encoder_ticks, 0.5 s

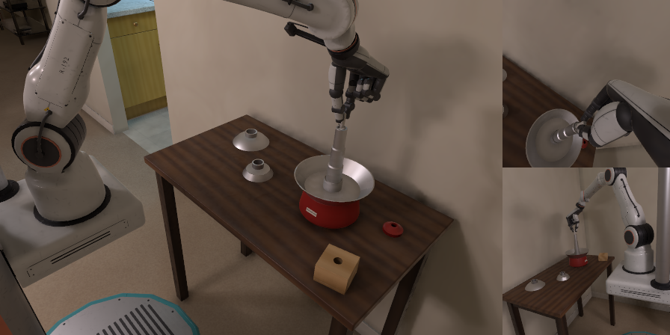R joints 37 22 84 13 55 -66, 649 -328 319, -2 -1 -100, 100 0 -2, 0, tips 22 50 176, 23 78 178, 9 64 89, -15 61 80, -32 60 72. Torso joints 553. Camera -99 -791 741, 56 60 -57, 73 -68 1
2469,2299,2998,2198,2679,1296,0,22,50,176,23,78,178,9,64,89,-15,61,80,-32,60,72,553

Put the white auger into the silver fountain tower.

2470,2303,3017,2217,2653,1286,0,23,57,174,24,70,175,9,64,89,-15,62,79,-31,60,72,553
